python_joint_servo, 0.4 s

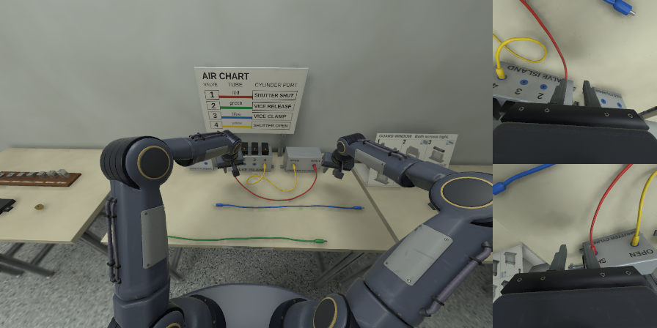R joints 33 37 35 78 -53 56 30, 603 -372 116, 34 -10 -94, 27 96 -1, 32. L joints -21 43 -3 80 -36 52 53, 602 94 116, 33 9 -94, -27 96 0, 32. Torso joints 506. Base. Camera 56 1 665, 73 2 -68, 3 -100 0
right.servo_j([0.578, 0.642, 0.614, 1.364, -0.926, 0.972, 0.518])
right.gripper.move(0.032)
left.servo_j([-0.364, 0.752, -0.045, 1.389, -0.634, 0.902, 0.921])
left.gripper.move(0.032)
torso.move(0.506)
base.move(0.000, 0.000, 0.000)

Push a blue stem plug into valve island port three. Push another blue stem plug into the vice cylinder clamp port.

right.servo_j([0.573, 0.549, 0.522, 1.449, -0.926, 0.974, 0.800])
left.servo_j([-0.479, 0.704, -0.157, 1.486, -0.631, 0.949, 1.260])
